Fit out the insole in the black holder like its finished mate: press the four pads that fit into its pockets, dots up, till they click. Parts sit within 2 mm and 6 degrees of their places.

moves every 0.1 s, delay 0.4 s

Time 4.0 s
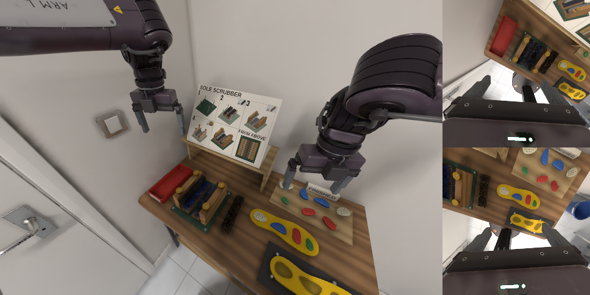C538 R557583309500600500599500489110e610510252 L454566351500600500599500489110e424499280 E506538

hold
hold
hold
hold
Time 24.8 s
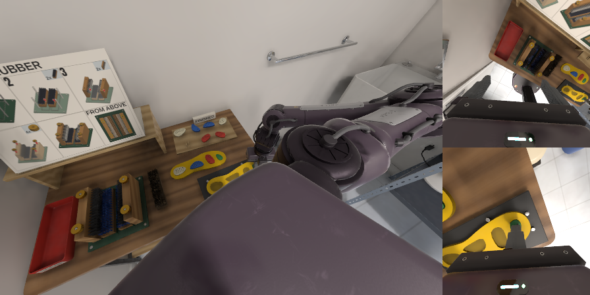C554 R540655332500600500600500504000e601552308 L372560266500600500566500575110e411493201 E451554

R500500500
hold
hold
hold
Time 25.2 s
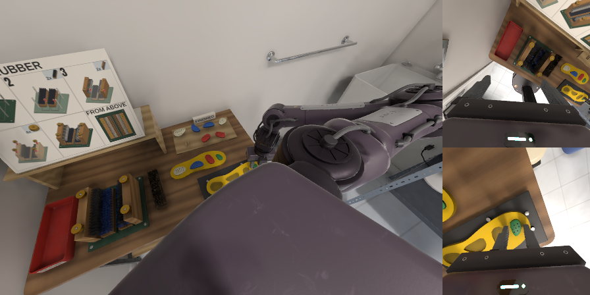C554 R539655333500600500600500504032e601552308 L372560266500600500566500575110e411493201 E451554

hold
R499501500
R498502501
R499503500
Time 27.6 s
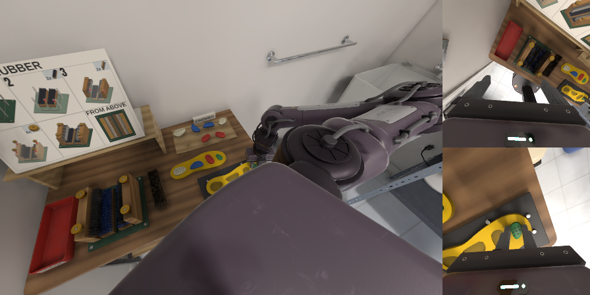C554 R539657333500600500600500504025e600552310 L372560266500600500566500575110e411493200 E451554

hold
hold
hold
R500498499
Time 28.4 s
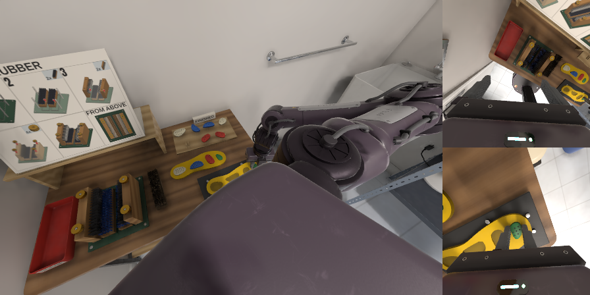C554 R539657333500600500600500504025e600552310 L372560266500600500566500575110e411493200 E451554

R500500500501500500490
R500501500501500500506
hold
hold
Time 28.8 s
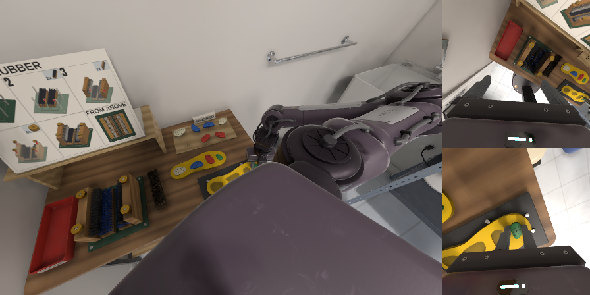C554 R539657333500600500600500504025e600552310 L372560266500600500566500575110e411493200 E451554

hold
hold
hold
R499495499
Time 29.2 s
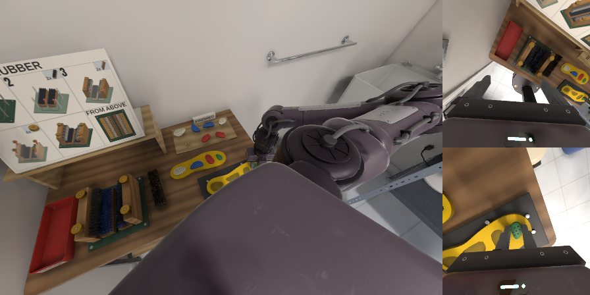C554 R539657333500600500600500504031e600552310 L372560266500600500566500575110e411493200 E451554

R498490500
R496484503500498500500
R492480507500495500517
R486479514499490498500
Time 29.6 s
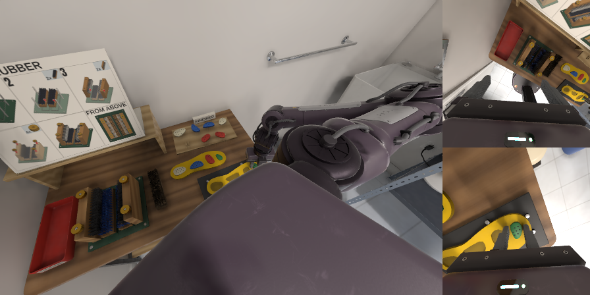C554 R539657333500600500600500504031e600552310 L372560266500600500566500575110e411493200 E451554

R482480520499485497500
R480484523499483497500e478494535 Le500501502
R480488523500483497500e475495534
R479491522500483497500
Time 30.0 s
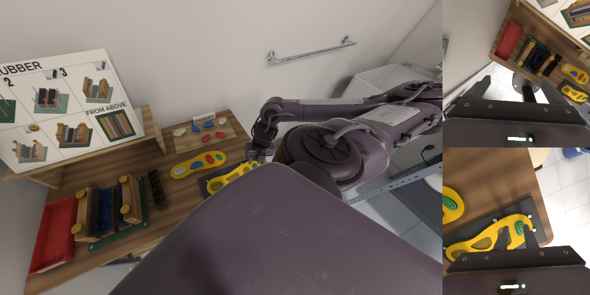C554 R536649336501600500599499510031e600552310 L372560266500600500566500575110e410493201 E451554

R478491524500483498500
R478494524499483497500
R478496524499483497500
R478499524500483497500
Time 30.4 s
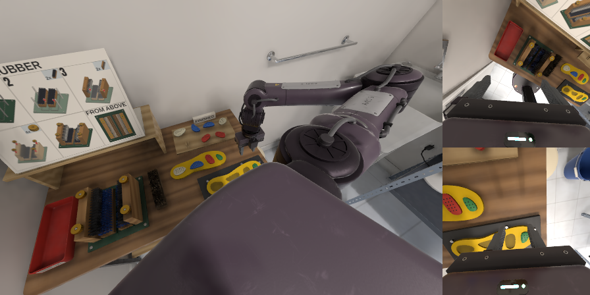C554 R528643347505600500593495535048e591551324 L372561266500600500566500575110e411493200 E451554

R478500524500484497500
R479501524500484497500e468498520 Le500501502
R479501525500483498500e468495518
R479502526500483498500
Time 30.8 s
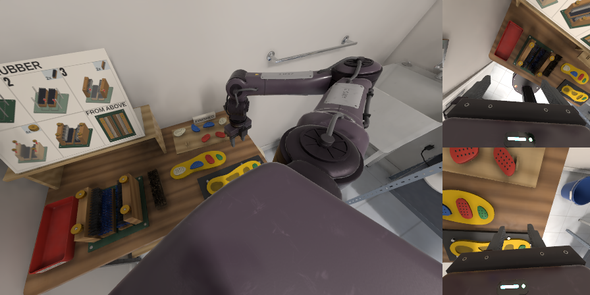C554 R518641358509600500581492559048e579552336 L372560266500600500566500575110e411493200 E451554

R480506524500483497500
R480511523500483497500e465497513
R482516522500484498500e466498511
R487519518501489498500e471503507
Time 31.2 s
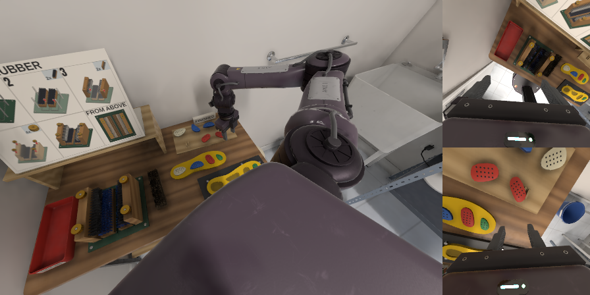C554 R508642370513599502562490578048e566552344 L372560266500600500566500575110e411493200 E451554

R492521512501493499500e479507504
R497517506e486507503
R501511502e493504501
R501504500
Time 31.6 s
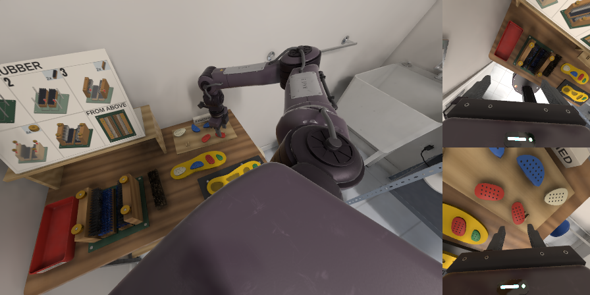C554 R500648381516599505541489591048e552551349 L373561266500600500566500575110e411493200 E451554

hold
R500499499500500500500
hold
hold
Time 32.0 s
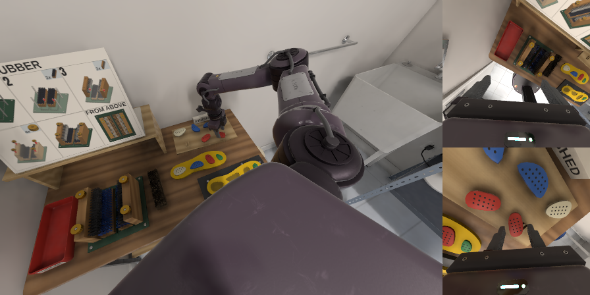C554 R499655383517598506537488592048e546553350 L373560265500600500566500575110e411493200 E451554

R500499498
R500500497
R501502498
R501503498
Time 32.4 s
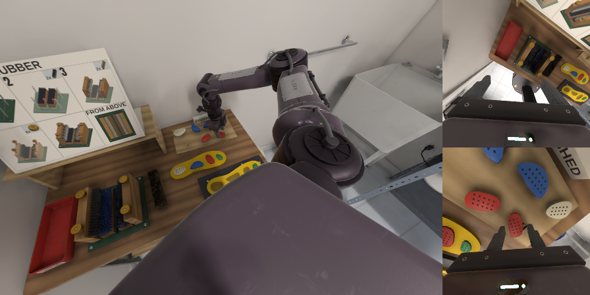C554 R499655384517598506537488592048e546553350 L373560265500600500566500575110e411493200 E451554

R501503499
R500503499
R500502499500500499500
hold
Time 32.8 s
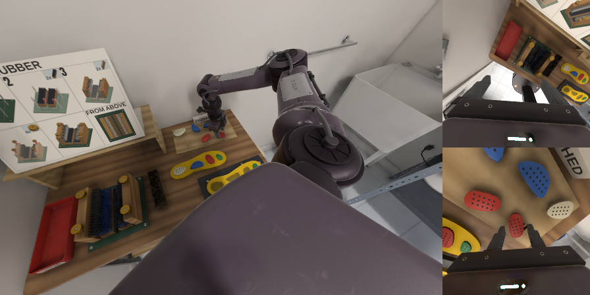C554 R499656383517598506537488592048e546553350 L373560266500600500566500575110e411493200 E451554

R501499498
hold
hold
hold
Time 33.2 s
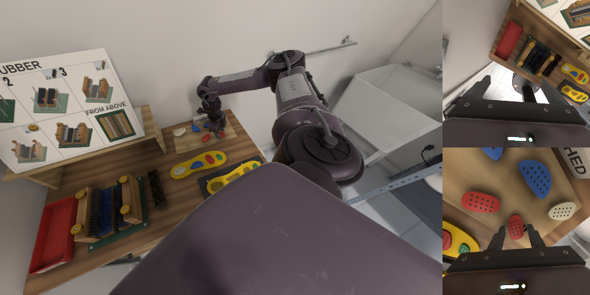C554 R499658384517598506537488592048e545554351 L373560266500600500566500575110e411493200 E451554

hold
R500500499501500500494
hold
hold
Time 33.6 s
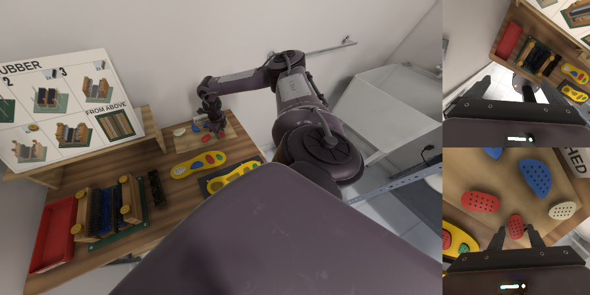C554 R499658383518598506537488592048e545554351 L373560266500600500566500575110e411493200 E451554

hold
R500499498500500500494
hold
R500499499500500500494
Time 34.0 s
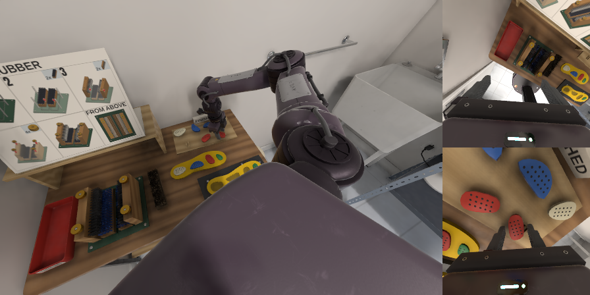C554 R499658384518598506537487592048e545554351 L373560265500600500566500575110e411493200 E451554

hold
R500498499500500500494
hold
R500499498500500500494
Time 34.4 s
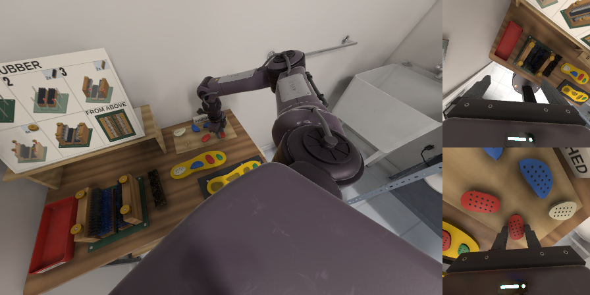C554 R499658383518598506537487592033e545554351 L373560266500600500566500575110e411493200 E451554

hold
hold
hold
R500495498
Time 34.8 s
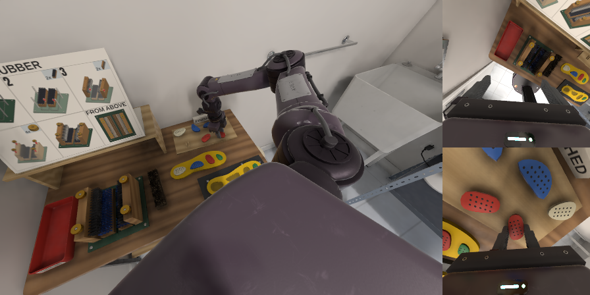C554 R499658384518598506537488592033e545554351 L373560266500600500566500575110e411493200 E451554

R499491497
R500486495500498500500
R501482492500495500500
R503482488499490500500
